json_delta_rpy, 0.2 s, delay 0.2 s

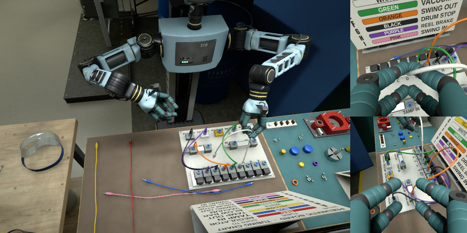R 476 -173 1159, 22 79 -57, 96 -27 0, 18, tips 19 -17 131, 19 17 131, -19 17 131, -19 -17 131. L 583 117 1112, 60 -15 -79, -25 -97 -1, 0, tips 19 5 131, 19 -6 131, -19 -6 130, -19 6 130. Base. Camera 929 -249 1786, -56 11 -82, 16 99 3

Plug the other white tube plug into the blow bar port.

{"left": {"position": {"x": -11.4, "y": 0.2, "z": 21.5}, "rotation": {"roll": 0.1, "pitch": 0.9, "yaw": 0.0}}}
